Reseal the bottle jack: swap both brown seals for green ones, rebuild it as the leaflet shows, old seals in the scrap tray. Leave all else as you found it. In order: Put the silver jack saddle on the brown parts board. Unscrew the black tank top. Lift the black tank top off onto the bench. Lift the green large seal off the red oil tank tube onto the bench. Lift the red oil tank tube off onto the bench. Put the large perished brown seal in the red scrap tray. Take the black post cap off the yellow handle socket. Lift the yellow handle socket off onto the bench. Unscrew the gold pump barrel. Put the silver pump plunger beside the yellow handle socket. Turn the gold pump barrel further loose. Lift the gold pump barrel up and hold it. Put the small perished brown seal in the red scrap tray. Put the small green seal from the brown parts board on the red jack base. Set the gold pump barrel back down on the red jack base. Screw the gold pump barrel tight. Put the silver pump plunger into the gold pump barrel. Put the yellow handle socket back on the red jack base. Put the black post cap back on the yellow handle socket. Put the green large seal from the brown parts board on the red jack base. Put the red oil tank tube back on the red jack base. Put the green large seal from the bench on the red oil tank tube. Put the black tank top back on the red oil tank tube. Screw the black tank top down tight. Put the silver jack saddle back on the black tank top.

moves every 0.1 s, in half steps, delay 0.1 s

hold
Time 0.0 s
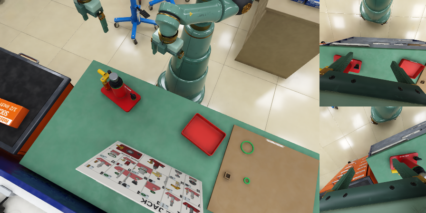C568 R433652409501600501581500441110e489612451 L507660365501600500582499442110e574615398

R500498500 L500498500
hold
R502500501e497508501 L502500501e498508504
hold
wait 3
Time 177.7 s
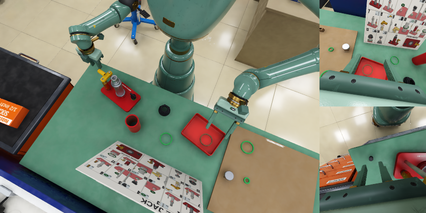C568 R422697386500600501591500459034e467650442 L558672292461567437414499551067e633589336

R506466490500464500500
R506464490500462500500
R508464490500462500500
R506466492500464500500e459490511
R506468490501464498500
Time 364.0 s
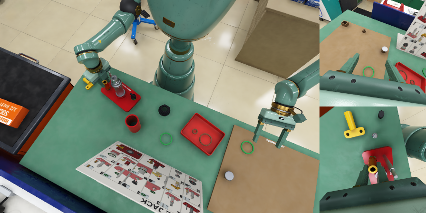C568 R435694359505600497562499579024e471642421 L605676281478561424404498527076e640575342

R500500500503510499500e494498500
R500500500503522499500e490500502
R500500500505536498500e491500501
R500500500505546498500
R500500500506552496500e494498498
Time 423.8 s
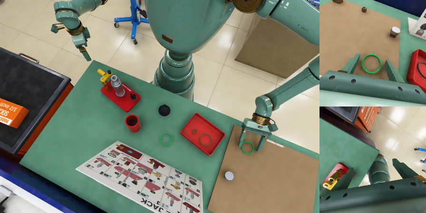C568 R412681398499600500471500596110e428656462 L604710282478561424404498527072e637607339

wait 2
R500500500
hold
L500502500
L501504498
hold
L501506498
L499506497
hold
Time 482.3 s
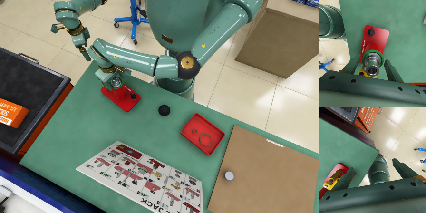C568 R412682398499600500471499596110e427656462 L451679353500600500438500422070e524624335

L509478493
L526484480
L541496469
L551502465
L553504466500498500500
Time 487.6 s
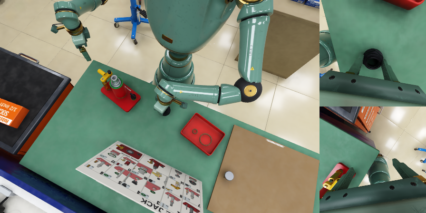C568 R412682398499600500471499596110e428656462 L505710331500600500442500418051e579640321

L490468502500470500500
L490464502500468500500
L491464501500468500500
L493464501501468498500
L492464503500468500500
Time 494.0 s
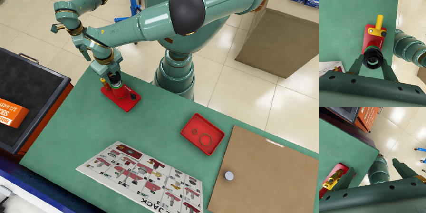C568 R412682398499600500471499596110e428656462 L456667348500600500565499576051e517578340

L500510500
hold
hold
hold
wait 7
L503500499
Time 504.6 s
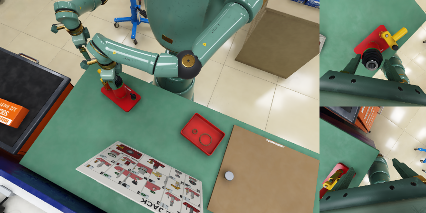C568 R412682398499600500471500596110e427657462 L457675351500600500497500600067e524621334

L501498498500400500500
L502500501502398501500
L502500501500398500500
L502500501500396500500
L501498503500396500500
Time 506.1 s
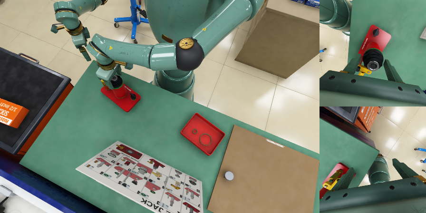C568 R412682398499600500471500596110e427656462 L450675352500600500469499405067e522605332

L501498503500398500500
L499498502500398500500
L500500500500398500500
L501498498500398500500e492470508
L500498500502396501500
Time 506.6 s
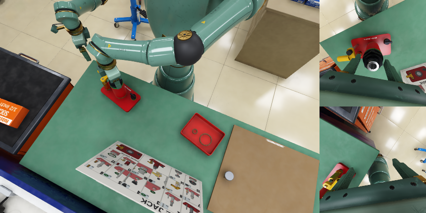C568 R412682398499600500471499596110e427656462 L450675349500600499557499418067e520600333

L500498500502396501500
L502500501500398500500
L502500501500398500500
L502498501500400500500
L502498501500418500500e491476511
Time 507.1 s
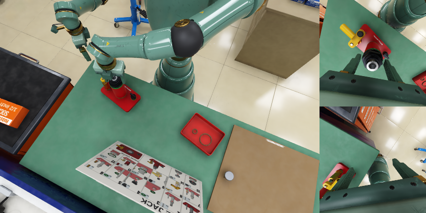C568 R412682398499600500471499596110e428656462 L453675347500600500600500498067e519593335

L500498500500440500500
L500498500500468500500
hold
hold
hold
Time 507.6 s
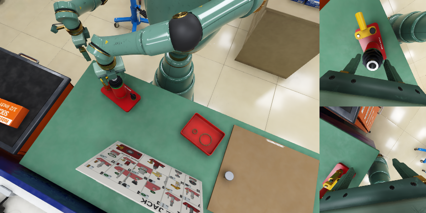C568 R412682398499600500471500596110e427656462 L454675347500600500594500534067e517589336

L500500500500500500491
hold
L501500503500500500491
hold
L501498503500500500491
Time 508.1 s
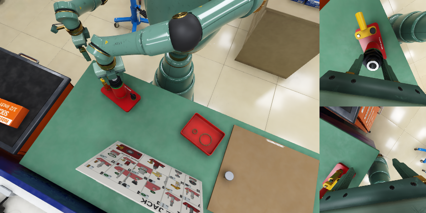C568 R412682398499600500471499596110e427656462 L454675347500600500594500534051e517589337

hold
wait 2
L503498503500514500500
L503500503500532500500
L501500503500552500500
L501500503500564500500
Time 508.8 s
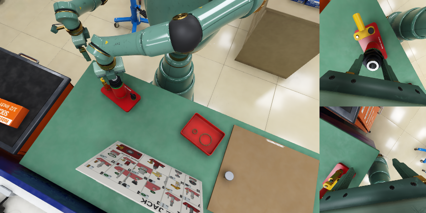C568 R412682398499600500471499596110e427656462 L454675347500600500597500524051e518590336

L501500503500572500500
L501500503500574500500
L501500503500572500500
L501500503500572500500
L501500503500574500500e503514497
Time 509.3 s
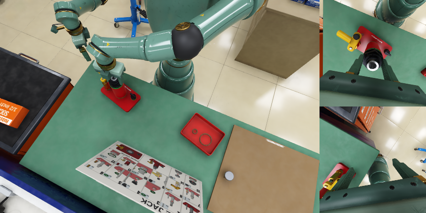C568 R412682398499600500471499596110e427656462 L452675347500600500593500463051e519595334

L501500503500574500500
L501500503500572500500
L501500503500572500500
L501500503500574500500
L503500503500574500500
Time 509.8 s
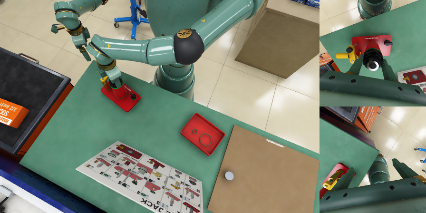C568 R412682398499600500471499596110e428656462 L450675349500600500552500414051e520599333

L501502503500572500500
L501502503500572500500
L501502503500574500500
L501502503500574500500
L503502503500574500500
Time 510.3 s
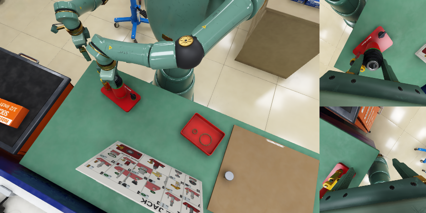C568 R412682398499600500471499596110e428656462 L450675351500600500489500401051e521604332

L503502503500574500500
L501502503500574500500
L501502503500572500500
L502502501500572500500
L504502502500574500500
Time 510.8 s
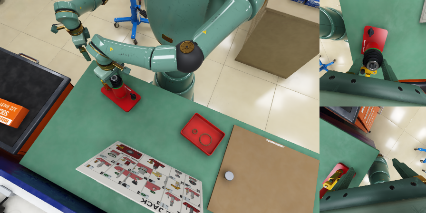C568 R412682398499600500471499596110e428656462 L451675353500600500431500428051e522608332

L502502501500574500500e501508498
L501502503500572500500
L501502503500572500500
L501500503500574500500
L501502503500574500500
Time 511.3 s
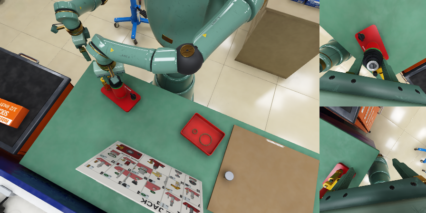C568 R412682398498600500471499596110e427656462 L453675354500600500401500485051e522611332

L502502501500572500500
L501502503500572500500
L501502503500574500500
L501500503500574500500
L502500501500574500500
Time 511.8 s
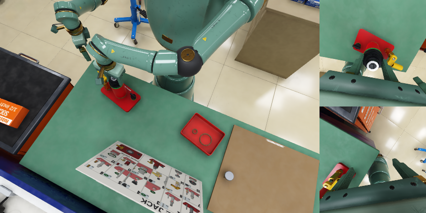C568 R412682398499600500471499596110e427656462 L455675353500600500412500548051e523615332

L502500501500574500500
L504500502500572500500
L504500502500572500500
L502500501500572500500
L502500501500572500500
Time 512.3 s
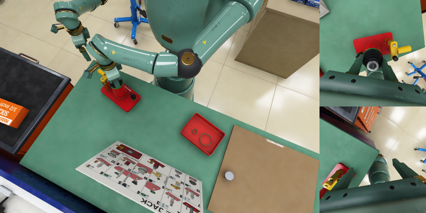C568 R412682398499600500471500596110e427656462 L456675352500600500461500592051e524618333

L502500501500570500500
L502500501500558500500
L501500503500542500500
L501500503500522500500
hold
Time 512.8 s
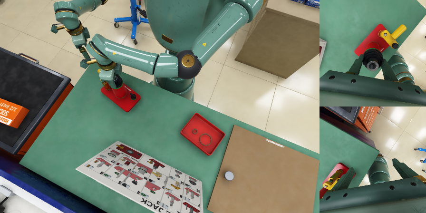C568 R412682398499600500471499596110e427656462 L457675350500600500515500599051e524621334

hold
L502500501500500500516
hold
L504500502
hold
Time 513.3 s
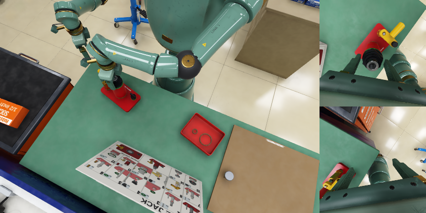C568 R412682398499600500471500596110e427656462 L457675350500600500518500598067e524621334

hold
hold
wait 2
L500500500500478500500
L500500500500454500500
L499500502500428500500
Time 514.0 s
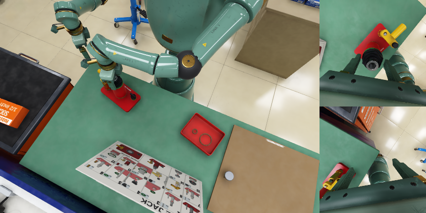C568 R412682398499600500471500596110e427656462 L457676350500600500508500600067e524621334

L499498502500410500500
L500498500500400500500
L502498501500398500500
L502500501500396500500e498476495
L502498501500396500500
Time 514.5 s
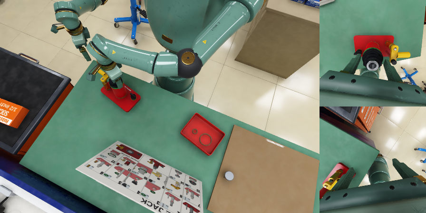C568 R412682398499600500471499596110e427656462 L456676353500600500431499572067e523618333

L500498500500396500500
L500500500500398500500
L500498500500398500500
L500498500500398500500
L500498500500398500500
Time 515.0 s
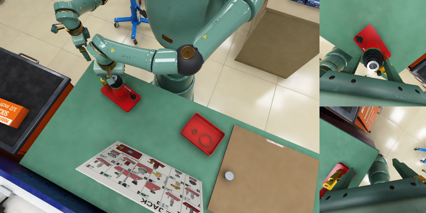C568 R412682398499600500471499596110e428656462 L453675354499600500401499487067e523612332

L500500500500398500500
L501500503500396500500
L501498503500396500500
L502498501500398500500e496474500
L502498501500398500500
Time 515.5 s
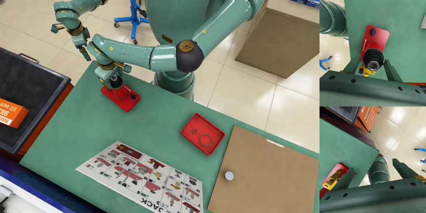C568 R412682398499600500471499596110e428656462 L450676353500600499452499413067e522608332

L502500501502398501500
L500500500502396501500
L500498500500398500500
L500496500500398500500
L501498503500398500500e493470506
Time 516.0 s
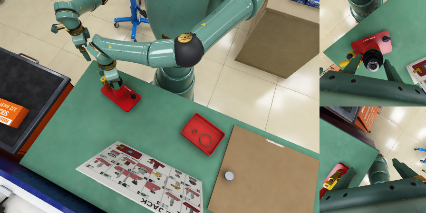C568 R412682398499600500471499596110e428656462 L450676349500600499541499409067e521602332

L502500501500396500500
L500500500500396500500
L500498500502398501500
L502498501502398501500
L503498499500402500500
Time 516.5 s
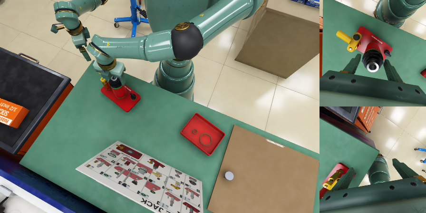C568 R412682398499600500471499596110e427656462 L452676347500600500598500479067e519595334

L502498501500418500500e491476511
L500498500500440500500
L500500500500468500500
hold
hold
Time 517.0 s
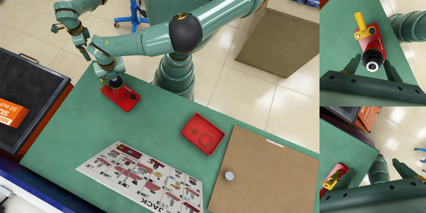C568 R412682398499600500471500596110e427656462 L454676347500600500594500534067e517590336

L502498501500500500500
hold
hold
L500500500500500500491
hold
hold
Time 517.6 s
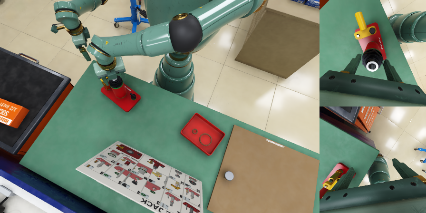C568 R412682398499600500471499596110e427656462 L454676347500600500594499534058e517590336

L501498503500502500491
hold
L503498503500500500491
hold
hold
hold
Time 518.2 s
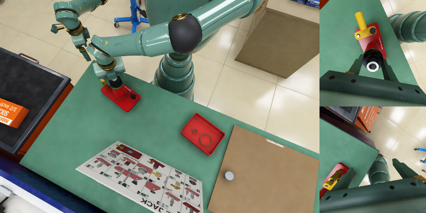C568 R412682398499600500471499596110e427656462 L454676347500600500594500534051e517590336

hold
L503500503500514500500
L501500503500532500500
L501500503500550500500
L501500503500564500500
L503500503500572500500
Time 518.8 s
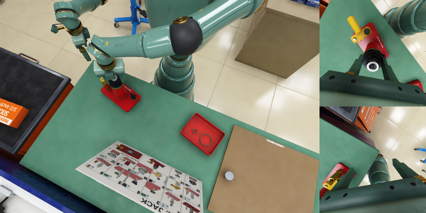C568 R412682398499600500471499596110e427656462 L453676347500600500600500509051e518592336

L503500503500574500500
L503500503500572500500
L503500503500572500500
L503500503500574500500e504514495
L503500503500574500500
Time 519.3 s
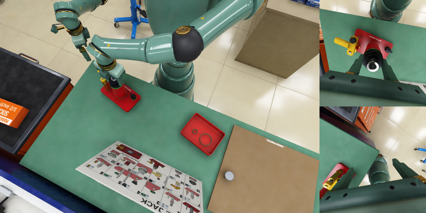C568 R412682398499600500471499596110e427656462 L451676348500600500584500446051e519597333

L501500503500574500500
L501500503500572500500
L503500503500572500500
L503500503500574500500
L503500503500574500500
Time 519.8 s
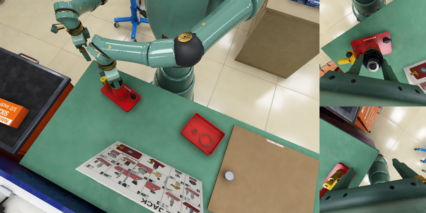C568 R412682398499600500471499596110e427657462 L450676349500600500534499406051e521601332

L501500503500572500500
L501500503500572500500
L501500503500574500500
L501500503500574500500
L501500503500574500500e501510503
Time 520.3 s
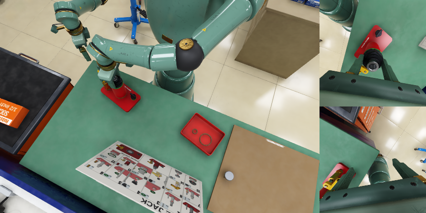C568 R412682398499600500471499596110e427657462 L450676352500600500469500405051e522606332

L501500503500572500500
L501500503500572500500
L501500503500572500500
L500500504500572500500
L500500504500572500500
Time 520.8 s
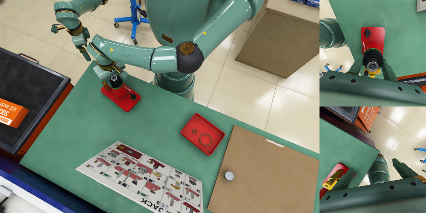C568 R412682398499600500471499596110e428656462 L451676353500600500418500443051e522609332

L501500503500572500500
L501500503500574500500
L501500503500574500500
L501500503500572500500
L503500503500572500500
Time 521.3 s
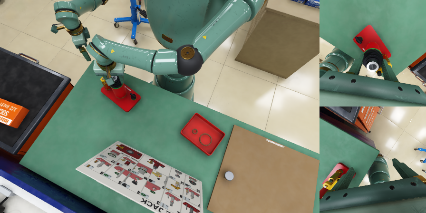C568 R412682398499600500471499596110e428656462 L454676354500600500400500505051e523613332

L503500503500572500500
L503500503500572500500
L503500503500572500500
L503500503500574500500
L503500503500574500500
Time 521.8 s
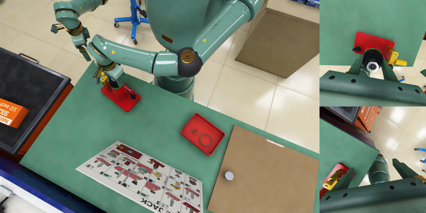C568 R412682398499600500471499596110e428656462 L456676353500600500424500565051e523616333

L503502503500572500500
L503502503500572500500
L503502503500572500500
L503502503500572500500
L503500503500570500500
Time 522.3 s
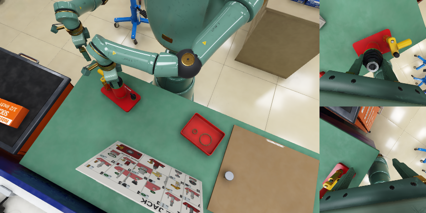C568 R412682398499600500471499596110e428656462 L457676351500600500479500598051e524619334

L503500503500558500500
L504500502500544500500
L504500502500524500500
hold
hold
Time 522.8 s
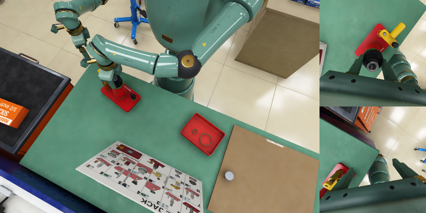C568 R412682398499600500471500596110e428656462 L456676349500600500518500598051e524621335

L504500502500500500516
hold
L504498502
hold
hold
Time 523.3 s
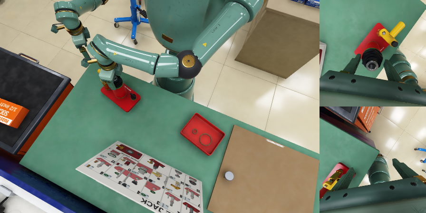C568 R412682398499600500471500596110e428656462 L457676350500600501518499598067e524622334

hold
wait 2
L500500500500480500500
L499500502500454500500
L499500502500428500500
L502500501500410500500e498480490
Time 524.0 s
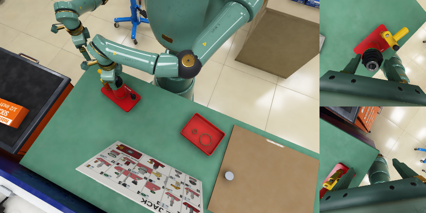C568 R412682398499600500471499596110e428656462 L457676351500600500496500600067e524621334

L502500501500400500500
L500498500500396500500
L500496500500396500500
L502498501500398500500
L502498501500398500500
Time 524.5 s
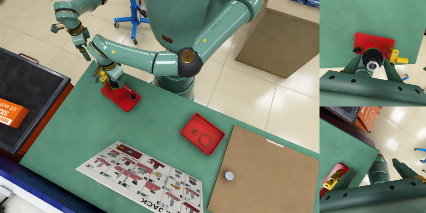C568 R412682398499600500471500596110e427656462 L456676353500600500419500558067e523616333

L502500501500396500500
L500500500500396500500
L500500500500398500500
L500498500500398500500
L500498500500396500500
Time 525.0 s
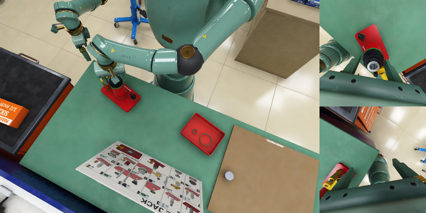C568 R412682398499600500471499596110e427656462 L453676354500600500405499469067e523612332

L500498500500396500500
L502498501500398500500
L502500501500398500500e496474500
L502500501500398500500
L502498501502396501500
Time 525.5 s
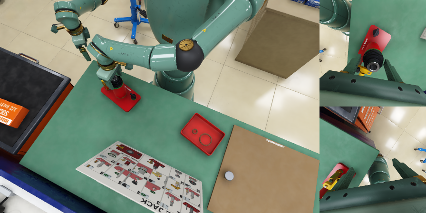C568 R412682398499600500471499596110e427656462 L450676352500600499468499405067e522606332

L502498501502396501500
L500498500500398500500
L500500500500398500500
L499500502500398500500
L500498500500398500500e492472508
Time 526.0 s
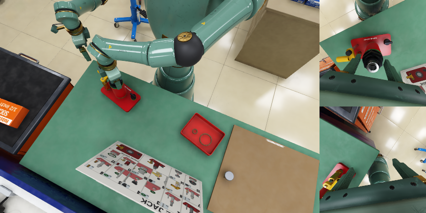C568 R412682398499600500471500596110e428656462 L450676349500600499558499418067e520601332

L500498500502396501500
L500498500502396501500
L502498501500398500500
L502498501500402500500
L500500500500418500500
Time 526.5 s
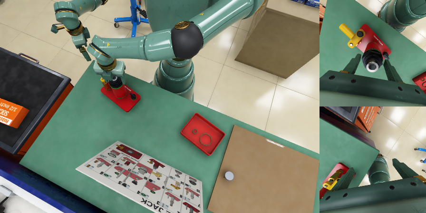C568 R412682398499600500471499596110e428656462 L453676347500600500600500498067e519594334

L500500500500440500500e491482511
L500498500500468500500
hold
hold
hold
